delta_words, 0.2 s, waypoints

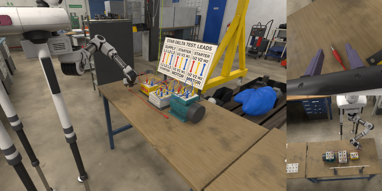R -124 555 1234, -16 67 72, 98 -1 22, 49. Base. Camera 610, 0 47 88, 100 1 0

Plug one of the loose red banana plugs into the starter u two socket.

R right 1 down 12 away 1 tipaway 0 close 21
